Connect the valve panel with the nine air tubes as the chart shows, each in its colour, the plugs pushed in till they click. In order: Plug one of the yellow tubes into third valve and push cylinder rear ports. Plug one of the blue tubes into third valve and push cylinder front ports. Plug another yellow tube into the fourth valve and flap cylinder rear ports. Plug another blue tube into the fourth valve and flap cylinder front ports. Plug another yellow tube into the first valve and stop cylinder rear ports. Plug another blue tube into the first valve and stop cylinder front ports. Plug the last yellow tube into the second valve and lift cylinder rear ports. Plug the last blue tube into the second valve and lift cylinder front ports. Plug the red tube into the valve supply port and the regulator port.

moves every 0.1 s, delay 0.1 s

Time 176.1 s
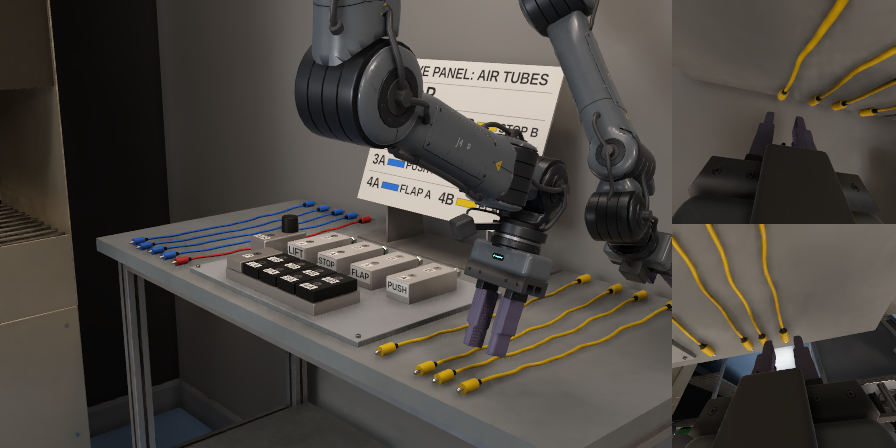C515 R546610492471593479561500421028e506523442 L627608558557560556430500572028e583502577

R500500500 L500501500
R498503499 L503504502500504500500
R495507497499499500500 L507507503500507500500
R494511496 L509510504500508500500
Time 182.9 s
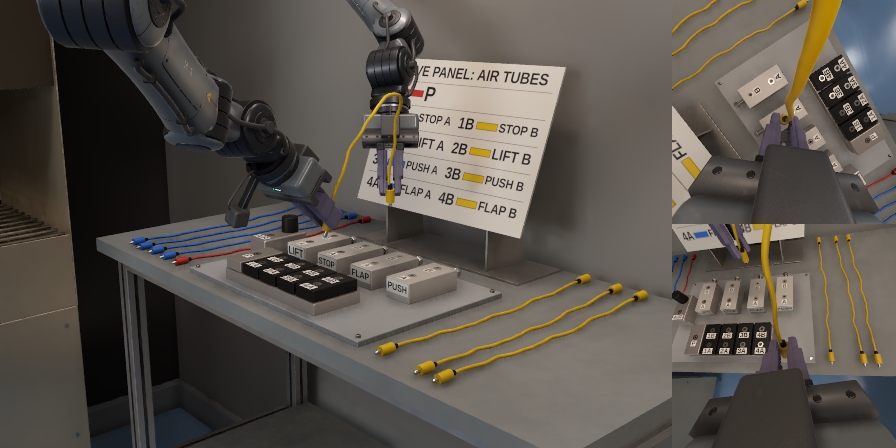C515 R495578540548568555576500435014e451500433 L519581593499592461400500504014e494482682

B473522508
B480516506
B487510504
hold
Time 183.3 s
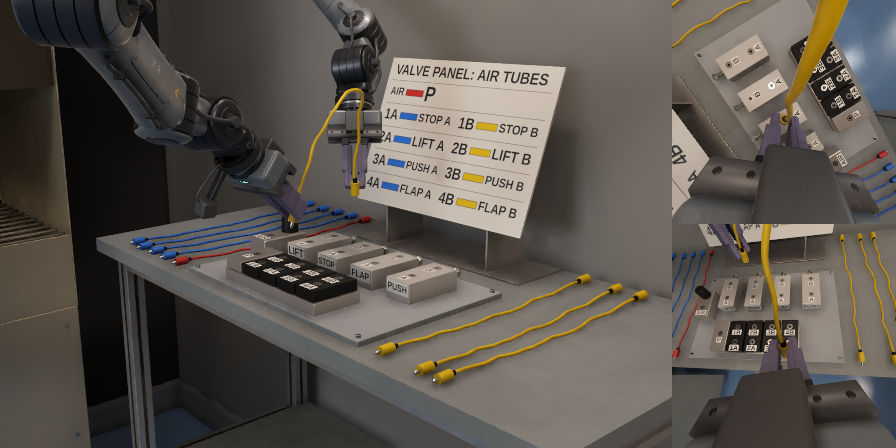C515 R483578552547568556577500437014e442500443 L506581605500592461400500502014e479482694

hold
hold
hold
hold
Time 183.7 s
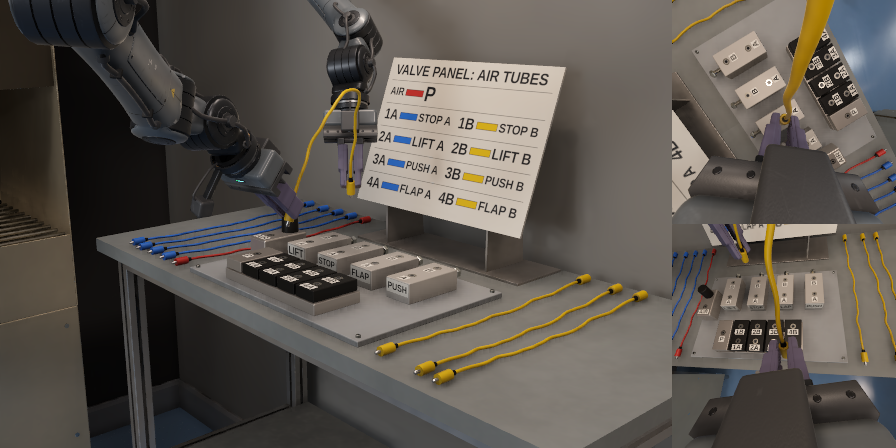C515 R482578553547568557578499437014e441500444 L505581606500592461400500502014e477482695

hold
hold
hold
hold
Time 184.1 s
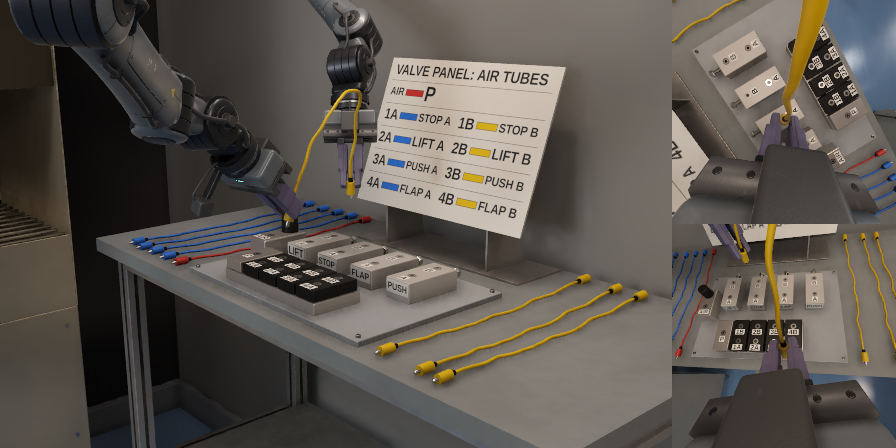C515 R482578553546568557578499437014e441500444 L505581606500592461400500502014e477482695

L501500499500499500500
R499502502502501499500 L506502497499496500500
R497505504503502497500 L512504494497492500500
R495507506504503496500 L518505491496488500500
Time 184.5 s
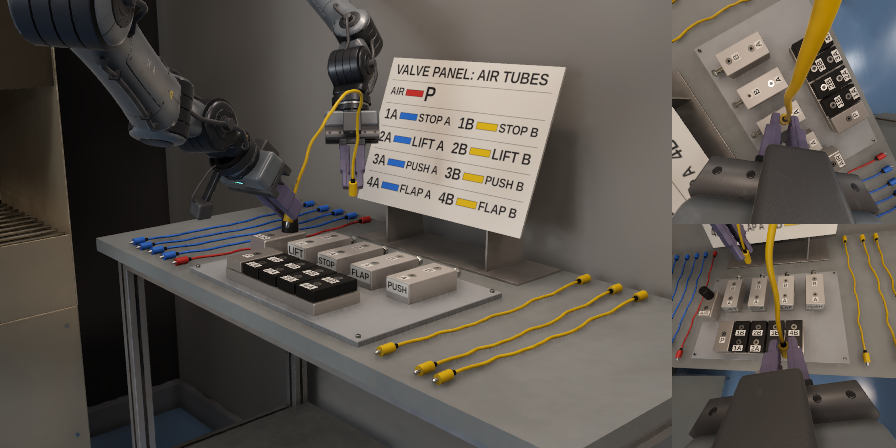C515 R482579553548566557577500436014e441500445 L507581605501592460400500497014e477483694

R495508508505504495500 L523506488495486499500
R495509508506504495500 L524507487494485499500
R494509508506504495500 L523508488494484499500
R494510508506504494500 L523511489495484498500
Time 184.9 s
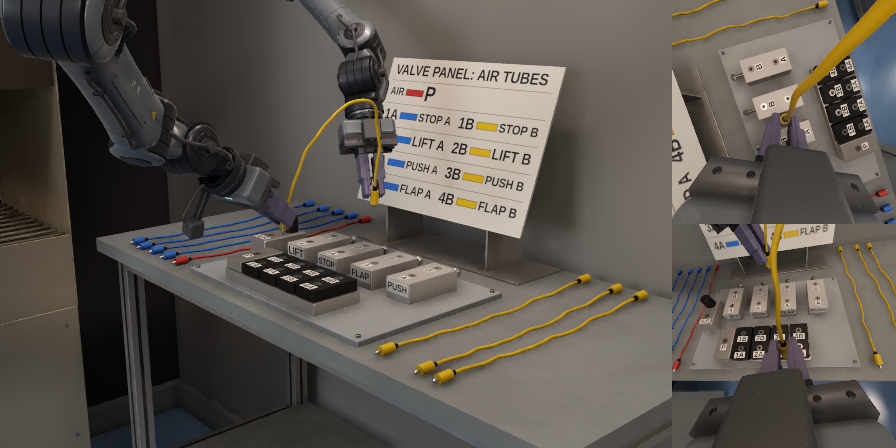C515 R480583557556558560573499432014e437504450 L516584600511588454403500476014e477487692

R494510509506504494500 L523513489495484498500
R495510510506505494500 L523514489495484497500
R499510511506505494500 L523515488495484497500
R507511516506504494500 L524517484496485497500
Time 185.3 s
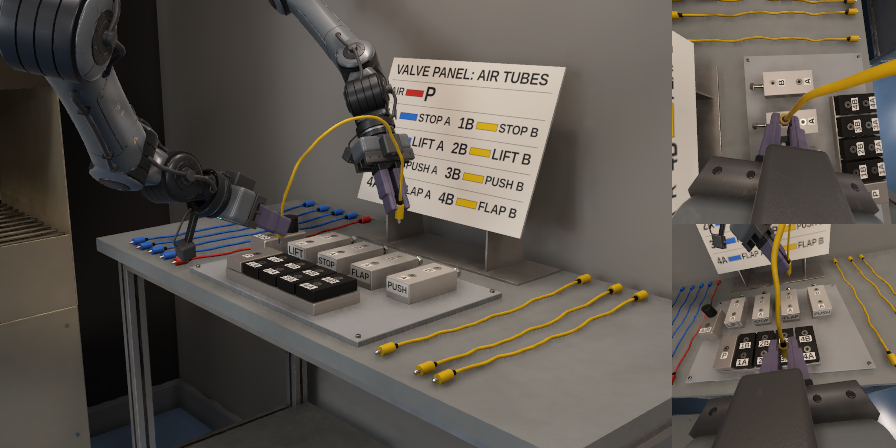C515 R478587561565547560568500427014e432508458 L527590595525584452411500453014e475493687

R516510519505503494500 L525517479496486497500
R520508519504503495500 L522514480497488498500
R517506515503502497500 L515510483498492498500
R509503509 L508505491499496499500
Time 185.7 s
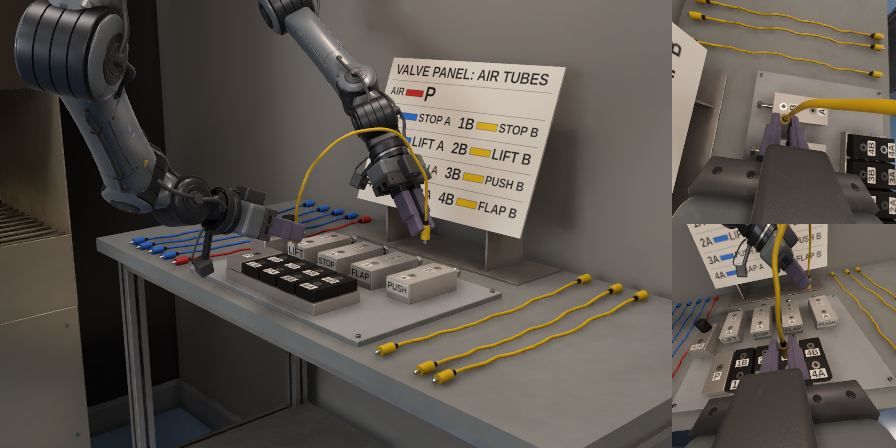C515 R484591569571537560565500424014e431514470 L536597587537580453422500437014e474503677

hold
R500500500 L500500500
hold
hold
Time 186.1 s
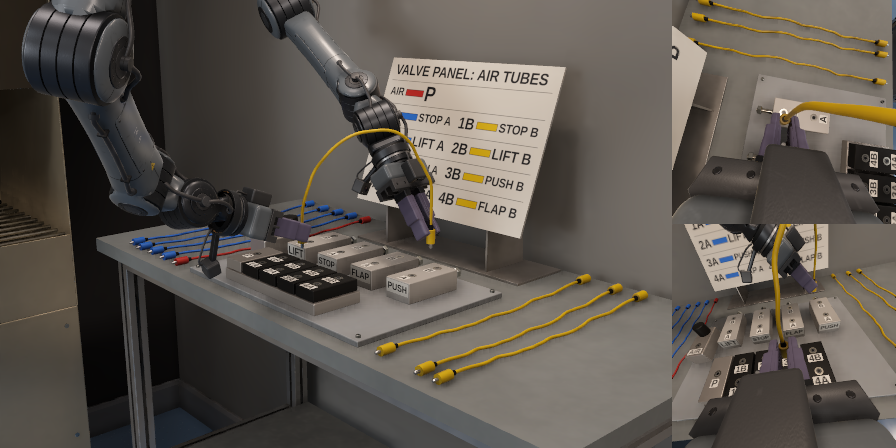C515 R486592570571536560565500424014e432516473 L538598585539580454424500436014e474505674

hold
R506507505 L502504497
R511514510 L505508493
R514515512 L506510493
R512515510 L505510494
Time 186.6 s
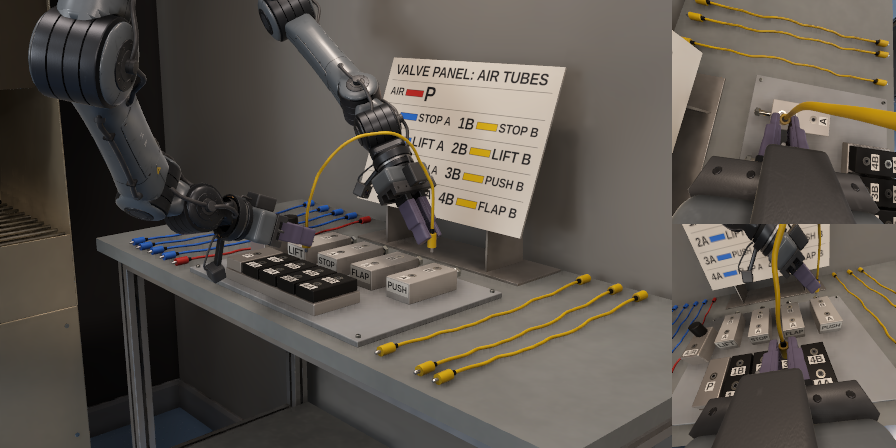C515 R488595572571536560565500424014e433517476 L538600584538580454423500436014e475506672

R508514507 L503508495
R504511505500500500500 L502506497500499499500
R502508502 L501506499
R501507500 L500506500
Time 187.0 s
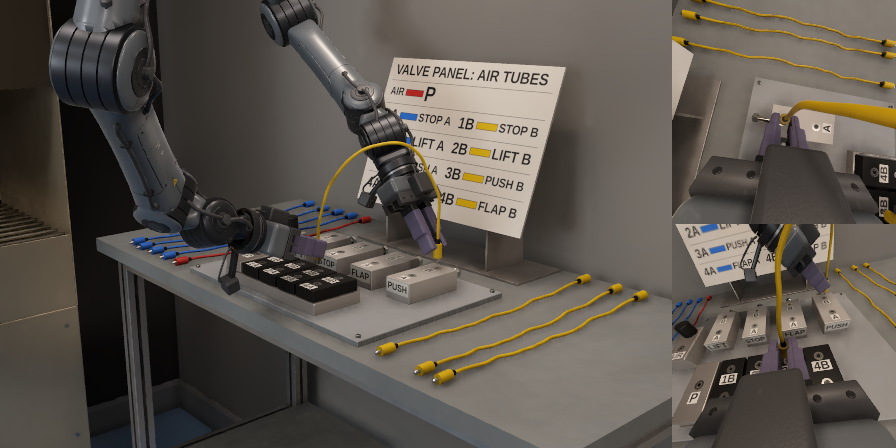C515 R492600576571536560565500424014e436519483 L540603582539580454424500435014e476509668

R500507499 L500506500501500500500
R499507499 L499506501501500501500
R499505500499500501500 L499505501
R499503499499500501500
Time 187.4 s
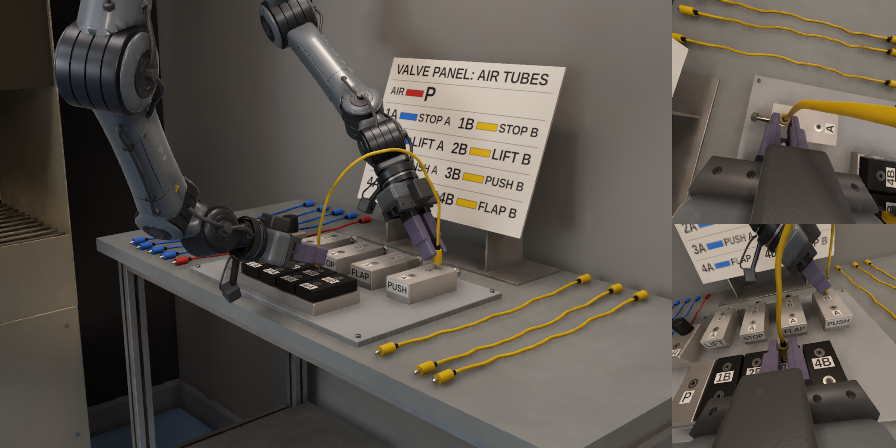C515 R492603576571535560565500424014e436520486 L540606582539580454424500435014e476510667

R499502499
hold
hold
R499505498499500501500 L498505502
R498508498498500501500 L497508502502500501500
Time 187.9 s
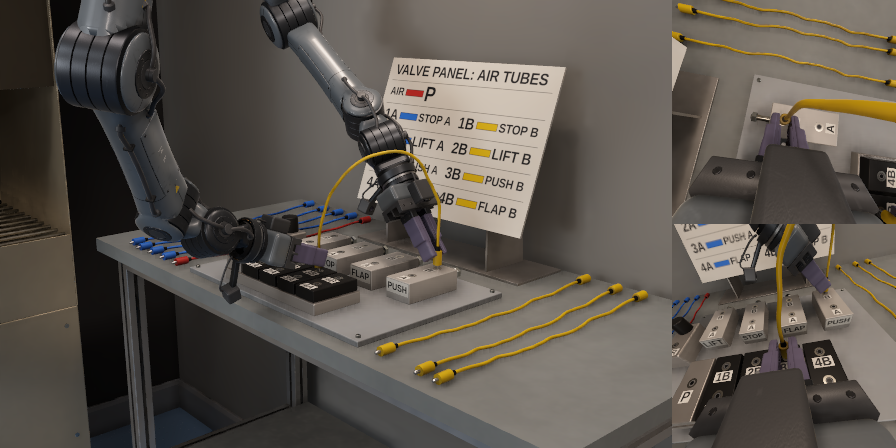C515 R492604576571536560565500424014e436520486 L540606582539580454424500435014e476510667

R498510497498500502500 L497510503
R498511497 L496511503
L496511503502500502500
L497507503
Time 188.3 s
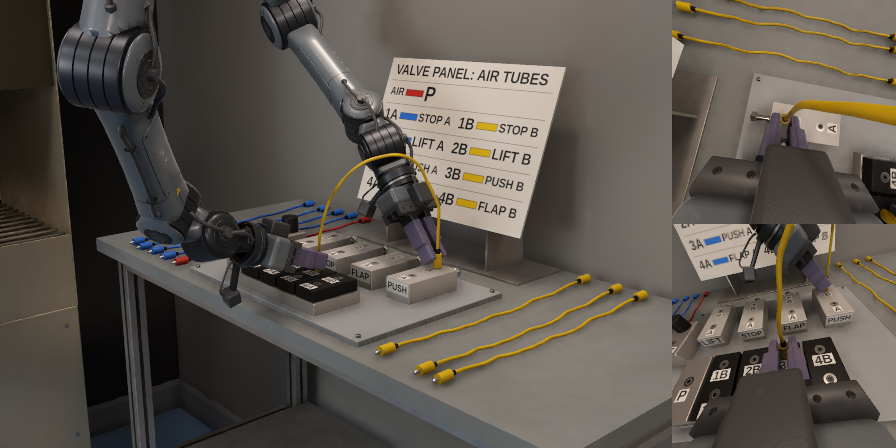C515 R492605576571536561565500424014e436520487 L540608582539580454424500435014e476510666

R499504498498500501500 L498504502501500501500e505499500
R500502499499500500500 L499502501e504499501
R500501500 L500501501501500500500
hold
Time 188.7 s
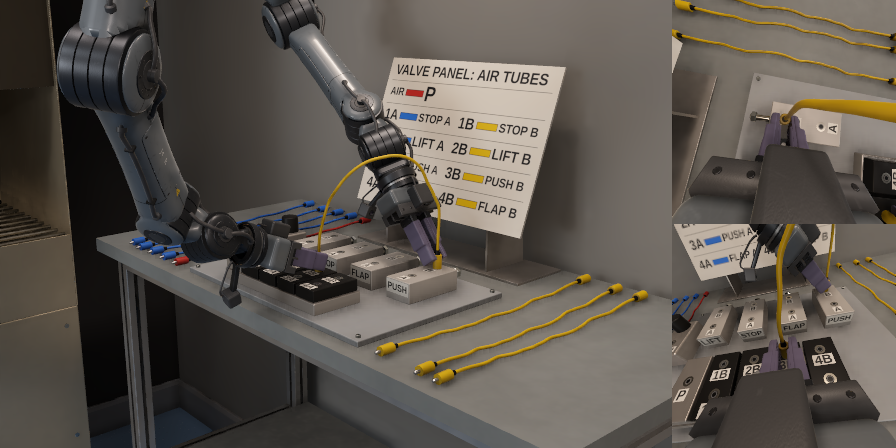C515 R492605576571535560565500424014e436520487 L540608582539580454424500435014e477510666

hold
R500501500500500501514 L500501501500500501514
hold
hold
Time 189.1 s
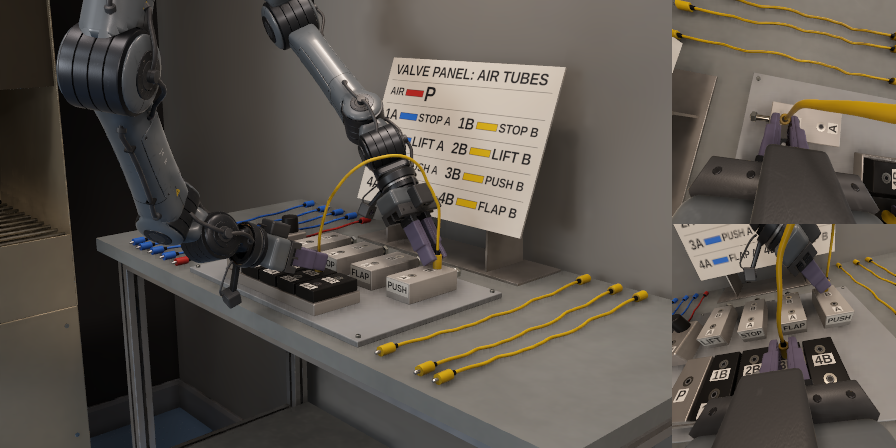C515 R492605576571536560565500424014e436520487 L540608582539580454424500435014e477510666

hold
hold
R500500500
R499499498 L499498500
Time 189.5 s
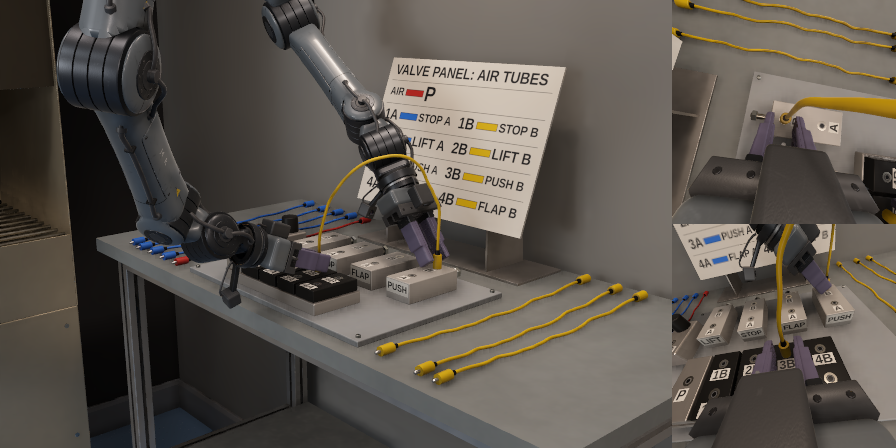C515 R492606576571536560565500424028e436520487 L540608582539580454424500435028e477510666

R492496493 L494490506
R483491487e494495484 L488480513500501500500
R473486480 L481472518502504501500
R468481473499500501500 L478468519503507502500
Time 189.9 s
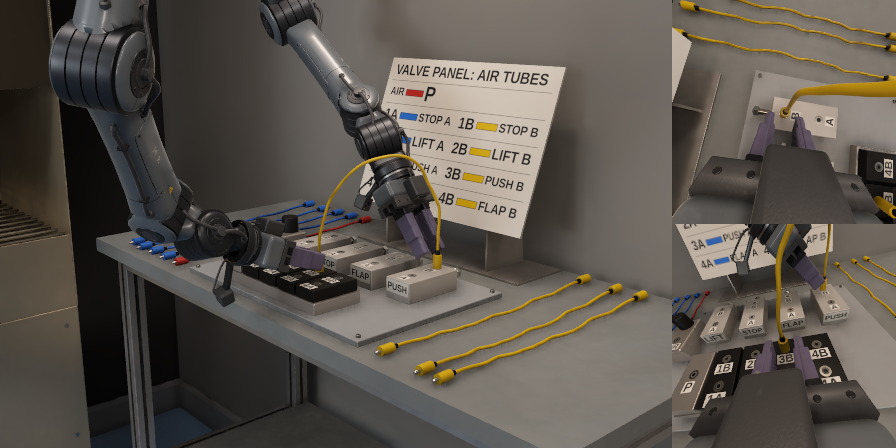C515 R488603573571536560565500424028e435519483 L537603585538580454423500436028e475507671

R467479469497500503500 L475470517505511504500
R471478470496500504500 L473475516507515505500
R486479472496498504500 L473481517507517504500
R500483474496496504500 L471486520507518504500
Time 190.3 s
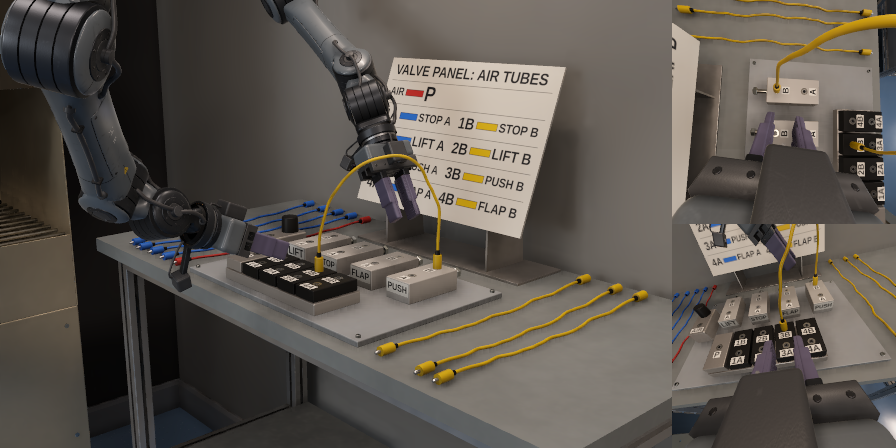C515 R475595560569542559565500424028e428512466 L527591593527585456414501449028e474497684

R510485474496495504500 L471488522507518503500
R514486475496495504500 L470489523507518503500
R515486476496495504500 L469489523507517503500
R514487477496495504500 L471489523506517502500
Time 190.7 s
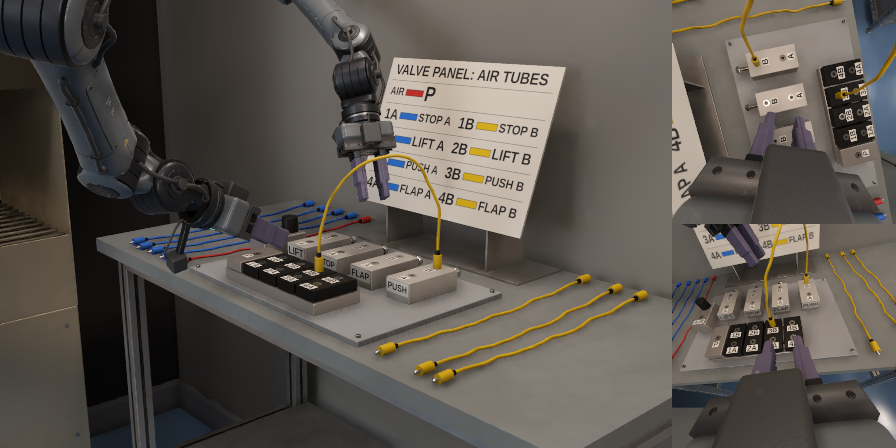C515 R477587549562550560570500428028e433503450 L513585602512591460404501473028e475487692

R512490481497496503500 L476492519505514501500
R508493486498497502500 L482495513504510501500
R504496493 L490497506
Re505498497 L497499502
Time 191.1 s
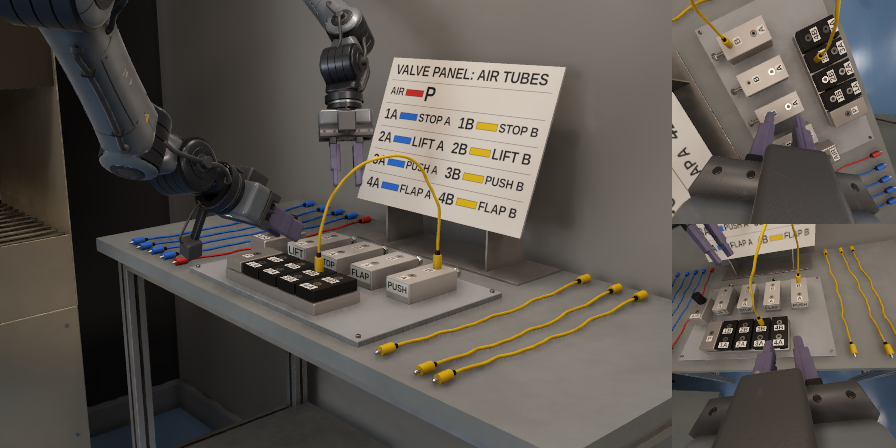C515 R482583540556556561574500433028e438495440 L503581610502594466400500494028e474480696

hold
hold
hold
hold
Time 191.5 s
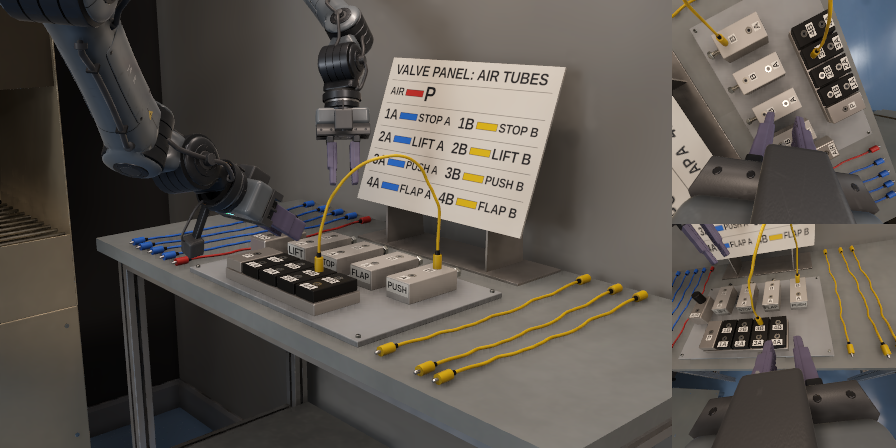C515 R483582540556556561574500433028e440495440 L502581611502594466400500495028e474480697

R500500500 L501500500
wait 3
B499502500
B494507499
B487515498
L498501501 B480523498
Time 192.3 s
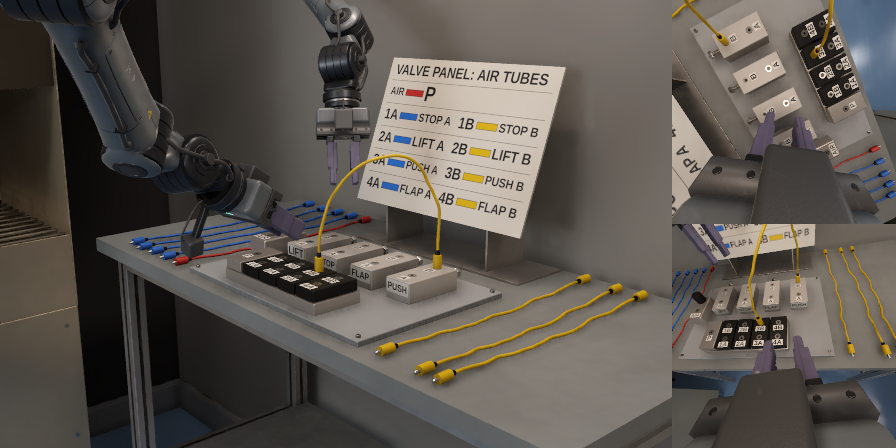C515 R482582540556556561574499433028e438495441 L502581612502594466400500495028e474480698

B474530497
B468536497
B464542496
B461546496
